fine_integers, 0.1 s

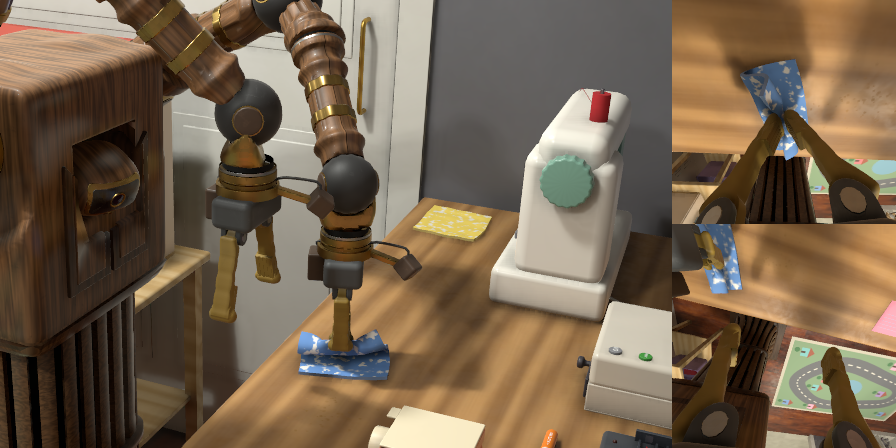R 409 -134 153, 0 0 -100, 0 -100 0, 100. L 476 6 42, 0 0 -100, 31 -95 0, 3. Camera 863 -1057 636, -33 87 -36, 93 37 4
40935,-13388,15348,31401,-17,-36,10000,47580,630,4159,31001,4987,7,270

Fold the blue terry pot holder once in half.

40931,-13383,15338,31405,-17,-19,10000,47681,369,3559,31008,4983,0,0
